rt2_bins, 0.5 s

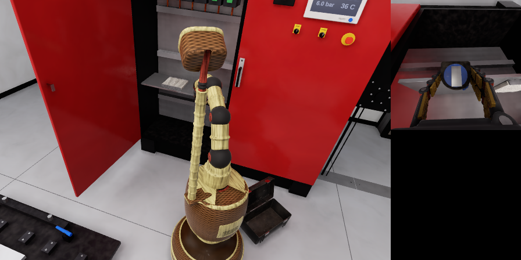R 836 -309 839, 51 -42 -75, 66 75 3, 73. Camera -766 622 1817, 71 -40 -58, -44 -89 7

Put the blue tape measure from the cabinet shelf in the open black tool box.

0 60 98 62 162 157 129 132
